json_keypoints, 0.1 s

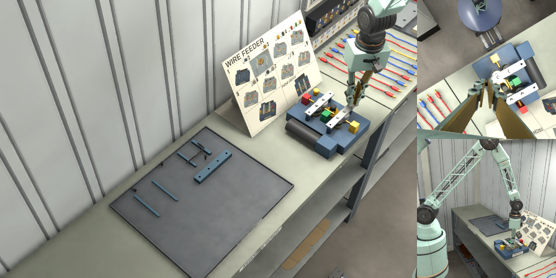R 608 -278 897, 0 0 -100, 62 78 0, 8. Base. Camera 122 929 2099, 46 -46 -76, -73 -69 -3
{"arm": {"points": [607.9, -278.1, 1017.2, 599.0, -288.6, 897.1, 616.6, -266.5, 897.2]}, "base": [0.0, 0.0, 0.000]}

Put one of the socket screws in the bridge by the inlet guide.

{"arm": {"points": [607.7, -278.0, 1013.4, 601.5, -285.3, 893.3, 614.0, -269.7, 893.4]}, "base": [-0.1, 0.0, 0.000]}
